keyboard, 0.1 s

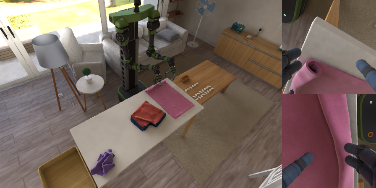R 271 1313 1328, 0 100 0, -57 0 82, 51, tips 0 -34 145, 12 33 146, -12 33 146. L 439 1319 1469, -25 93 -28, 88 9 -48, 89, tips 0 54 146, 12 -53 147, -12 -53 147. Base. Camera 2140, 4 75 66, 100 -5 0

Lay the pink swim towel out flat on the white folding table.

R> a2 f4 w2 x1
